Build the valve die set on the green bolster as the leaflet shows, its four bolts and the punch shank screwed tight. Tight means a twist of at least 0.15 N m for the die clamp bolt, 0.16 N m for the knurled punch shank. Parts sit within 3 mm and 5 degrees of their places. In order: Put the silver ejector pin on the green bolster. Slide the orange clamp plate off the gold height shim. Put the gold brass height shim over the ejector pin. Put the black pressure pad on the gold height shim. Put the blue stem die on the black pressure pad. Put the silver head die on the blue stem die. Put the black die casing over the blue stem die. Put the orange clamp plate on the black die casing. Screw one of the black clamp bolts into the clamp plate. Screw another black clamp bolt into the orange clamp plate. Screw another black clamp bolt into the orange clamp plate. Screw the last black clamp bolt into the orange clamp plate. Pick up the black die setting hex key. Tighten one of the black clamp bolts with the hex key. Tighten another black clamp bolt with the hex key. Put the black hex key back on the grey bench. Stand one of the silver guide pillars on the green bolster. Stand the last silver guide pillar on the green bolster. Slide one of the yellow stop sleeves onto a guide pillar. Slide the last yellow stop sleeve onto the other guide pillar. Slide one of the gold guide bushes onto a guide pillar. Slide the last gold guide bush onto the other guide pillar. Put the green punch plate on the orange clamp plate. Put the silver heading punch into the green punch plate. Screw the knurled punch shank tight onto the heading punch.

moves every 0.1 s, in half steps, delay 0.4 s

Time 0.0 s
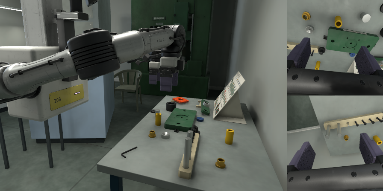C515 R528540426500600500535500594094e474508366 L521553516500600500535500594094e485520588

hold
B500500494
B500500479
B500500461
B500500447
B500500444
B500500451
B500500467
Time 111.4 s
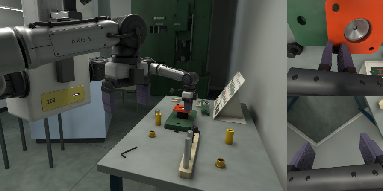C515 R493540367500600500576500565094e424510326 L570594522500600500552500585015e507537573

L495472456500514500500
L491482429500524500500
L490488413500532500500
L490492411500538500500
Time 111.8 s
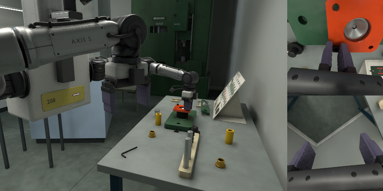C515 R493540367500600500576500565094e424510326 L569592521500600500553500585015e507537573

L490496417500540500500e539500455
L489500423500540500500e535498456
L491500425500538500500
L491500427500538500500
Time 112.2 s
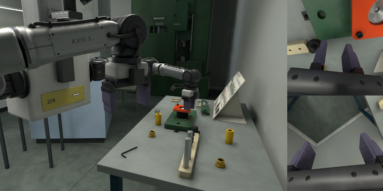C515 R493540367500600500576500565094e424510326 L568589506500600500568500573035e512538568

L491500427500540500500
L491502425500540500500
L489502423500540500500
L489504419500538500500
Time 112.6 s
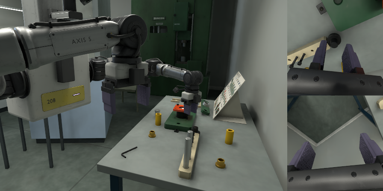C515 R493540367500600500576500565094e424510326 L565588488500600500588500548035e521538556

L488508413500538500500
L488512411500536500500e529504430
L491518425498528500500e522502441
L494520445498518500500
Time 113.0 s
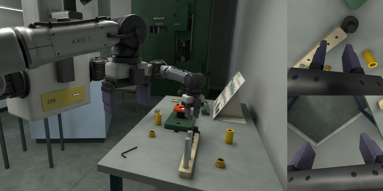C515 R493540367500600500576500565094e424510326 L563588474500600500597500523035e525539548

L496514474500510500500
hold
hold
hold
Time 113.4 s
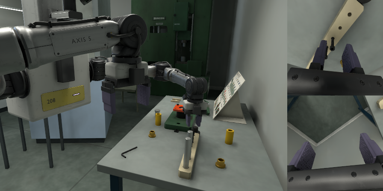C515 R493540367500600500576500565094e424510326 L561592457500600500600500500035e531540534

L501512490
L499526482
L499530486
L500526496
L500516502
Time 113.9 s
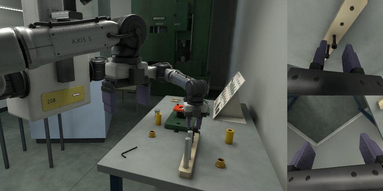C515 R493540367500600500576500565094e424510326 L561593455500600500600500497035e532542531

hold
hold
hold
L500500500500498500465
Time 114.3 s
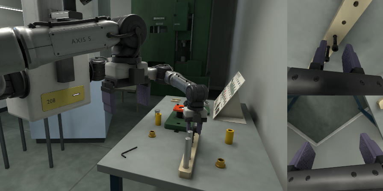C515 R493540367500600500576500565094e424510326 L561599452500600500600500497035e533544529

hold
hold
hold
hold
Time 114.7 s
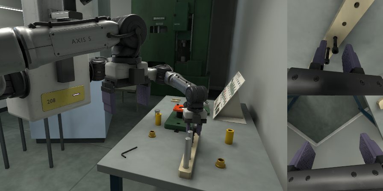C515 R493540367500600500576500565094e424510326 L561599452500600500600500497035e532544529

hold
hold
hold
L500490500
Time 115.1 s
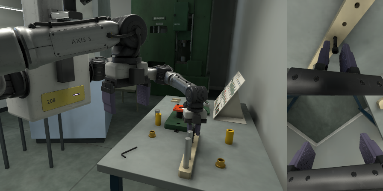C515 R493540367500600500576500565094e424510326 L561599452500600500600500498015e532544529

L500472500
L502452500500498500500
L502440504500494500500
L505434520500484500500
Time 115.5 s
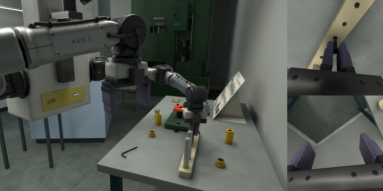C515 R493540367500600500576500565094e424510326 L560598452500600500600500498012e533544529

L509432545500472500500
L511438569500460502500
L514448587500452502500e477472567
L515462597500444500500
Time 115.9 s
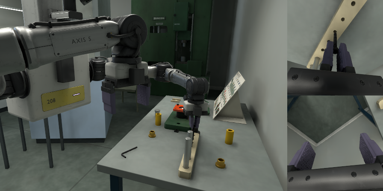C515 R493540367500600500576500565094e424510326 L561587454501600500600499504012e532540531

L517472601502440500500
L517480601502438500500
L517484601500436500500
L517490599500436500500
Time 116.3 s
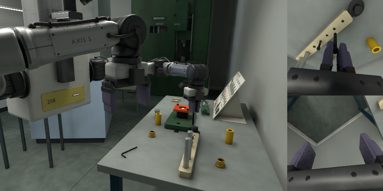C515 R493540367500600500576500565094e424510326 L564575471500600499593500537012e527534544

L517494599500436500500
L517494601500436500500
L517496603502436500500
L519498604502440500500
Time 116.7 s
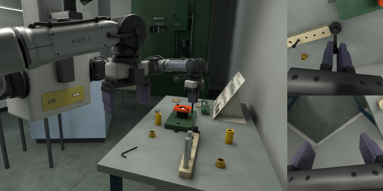C515 R493540367500600500576500565094e424510326 L568572493500600500566500575012e519534558

L519500604500444500500
L517506603500448500500
L515512599500454500500
L514518583502464498500
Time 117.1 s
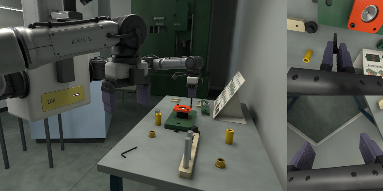C515 R493540367500600500576500565094e424510326 L572571514500600500525500597012e511534569

L510526557502476498500
L506524528500488500500
L501512512500494500500
hold
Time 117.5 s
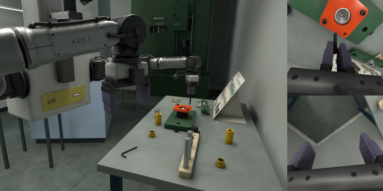C515 R493540367500600500576500565094e424510326 L575573533500600499494501600012e506534574

L500500500
hold
hold
L500502498
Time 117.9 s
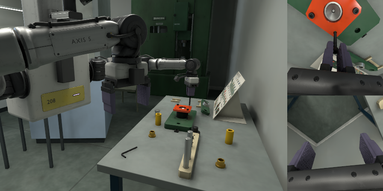C515 R493540367500600500576500565094e424510326 L576577539500600500485500599012e503535576

L500506498
L500508498
L500508500
L500508500
L500508500
L500508500
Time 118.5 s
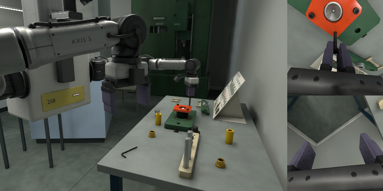C515 R493540367500600500576500565094e424510326 L576577539500600500485500599012e503535576

L500506500
hold
hold
hold
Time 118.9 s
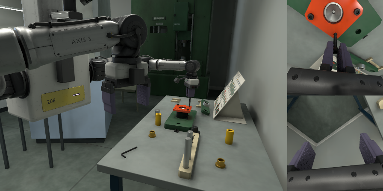C515 R493540367500600500576500565094e424510326 L576579539500600500485500599012e503535576

L500516500
L500532500
L500544500
L500546500
L500538500
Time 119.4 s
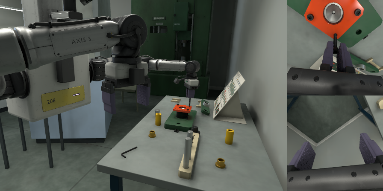C515 R493540367500600500576500565094e424510326 L576580539500600500485500599012e503535576

L500526500
L500514500
hold
L500500500
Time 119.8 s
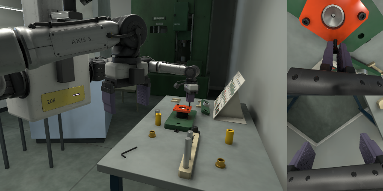C515 R493540367500600500576500565094e424510326 L576589539500600500485500599012e503537576

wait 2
L500502500
L498504500
L498506500
L500508500
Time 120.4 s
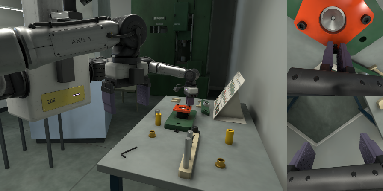C515 R493540367500600500576500565094e424510326 L576592539500600500485500599012e504537576

L500508500
hold
hold
L500500498500528500500
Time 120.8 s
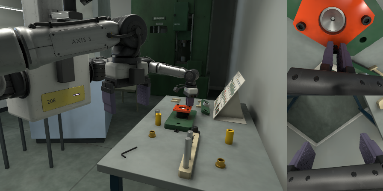C515 R493540367500600500576500565094e424510326 L576593539500600500485500599012e503537576

L500500498500560500500
L500500498500588500500
L500500498500600500500
L500500498500570500500
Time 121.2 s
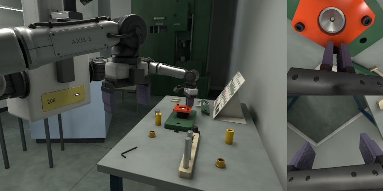C515 R493540367500600500576500565094e424510326 L576593539500600500493500600012e504537576

hold
L500500498500504500500
hold
L500500498500500500510
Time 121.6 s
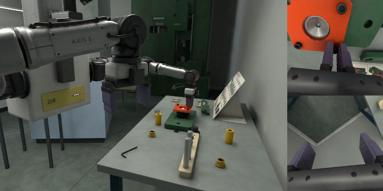C515 R493540367500600500576500565094e424510326 L576593539500600500550500587012e503537576

L500504496500500500503
L500508496
hold
L500508498
L502502506
L503500512
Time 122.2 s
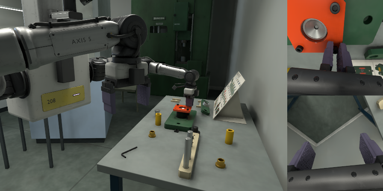C515 R493540367500600500576500565094e424510326 L576593539500600500552500586012e504537576

L491500517
L477498518
L473498508
L485498489
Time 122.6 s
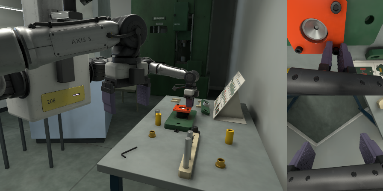C515 R493540367500600500576500565094e424510326 L576595539500600500552500585016e504537576

L518500469
L545500459
L546500473
L524500500
